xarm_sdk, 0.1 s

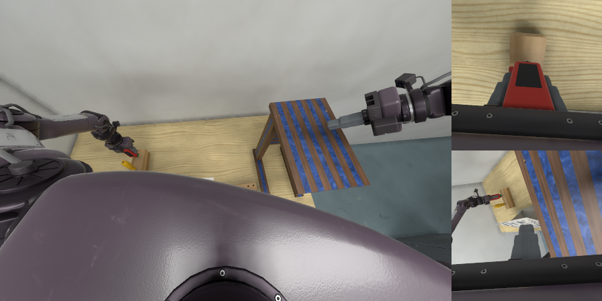R 423 -208 568, 0 71 -71, 0 -71 -71, 0. L 325 617 153, 0 1 -100, 32 -95 -1, 42. Base. Camera 114 17 911, 42 11 -90, 25 -97 0
right.set_servo_cartesian([423.2, -208.4, 567.9, -135.0, 0.0, 0.2])
right.set_gripper_position(0)
left.set_servo_cartesian([324.5, 617.3, 153.4, -179.7, -0.1, 18.8])
left.set_gripper_position(323)
base.move(0.0, 0.0, 0.0)

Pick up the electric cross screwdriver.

right.set_servo_cartesian([423.5, -208.3, 567.8, -135.0, 0.0, 0.2])
right.set_gripper_position(1)
left.set_servo_cartesian([324.4, 617.0, 153.4, -179.8, -0.2, 18.8])
left.set_gripper_position(247)
base.move(0.0, 0.1, 0.0)
